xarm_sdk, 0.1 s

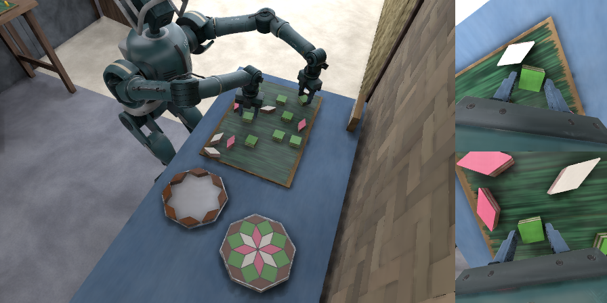R 425 60 40, -1 0 -100, 97 26 -1, 54. L 593 291 41, 1 0 -100, 83 -56 1, 54. Base. Camera 798 -703 902, -32 51 -80, 85 53 0
right.set_servo_cartesian([425.5, 59.8, 40.1, -179.7, -0.1, 104.8])
right.set_gripper_position(416)
left.set_servo_cartesian([592.7, 291.0, 41.3, 179.7, -0.2, 56.1])
left.set_gripper_position(416)
base.move(0.0, 0.0, 0.0)

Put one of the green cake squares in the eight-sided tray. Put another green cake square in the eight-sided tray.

right.set_servo_cartesian([425.3, 59.9, 39.9, -179.7, -0.1, 104.8])
right.set_gripper_position(284)
left.set_servo_cartesian([592.8, 291.1, 41.2, 179.9, 0.3, 56.1])
left.set_gripper_position(284)
base.move(0.0, -0.2, 0.0)
